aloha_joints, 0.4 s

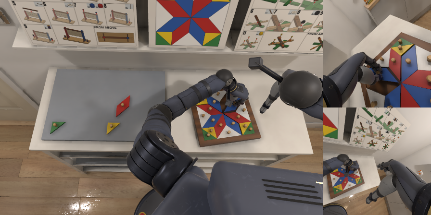R joints 116 6 -84 104 -99 98 -83, 432 86 465, 0 0 -100, 100 0 0, 96, tips 15 -12 123, 21 106 124, 4 106 125, -13 107 122, -28 104 102. L joints 30 23 -28 75 54 -64 -37, 593 170 49, 0 0 -100, -63 78 0, 6, tips 15 -34 125, 24 -54 125, 7 -57 126, -10 -41 63, -22 -39 57. Torso joints 833. Base. Camera -24 141 1057, 33 25 -91, 65 -76 3
[0.531, 0.405, -0.485, 1.308, 0.939, -1.111, -0.649, 0.06, 0.015, -0.034, 0.125, 0.024, -0.054, 0.125, 0.007, -0.057, 0.126, -0.010, -0.041, 0.063, -0.022, -0.039, 0.057, 2.026, 0.096, -1.460, 1.813, -1.735, 1.705, -1.446, 1.00, 0.015, -0.012, 0.123, 0.021, 0.106, 0.124, 0.004, 0.106, 0.125, -0.013, 0.107, 0.122, -0.028, 0.104, 0.102, 0.833, 0.000, 0.000, 0.000]

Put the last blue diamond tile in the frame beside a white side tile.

[0.536, 0.400, -0.488, 1.273, 0.965, -1.104, -0.703, 0.00, 0.015, -0.039, 0.124, 0.024, -0.053, 0.125, 0.007, -0.054, 0.125, -0.010, -0.041, 0.063, -0.021, -0.039, 0.057, 2.026, 0.096, -1.460, 1.813, -1.734, 1.705, -1.446, 1.00, 0.015, -0.012, 0.123, 0.021, 0.106, 0.124, 0.004, 0.106, 0.125, -0.013, 0.107, 0.122, -0.028, 0.104, 0.102, 0.833, 0.000, 0.000, 0.000]
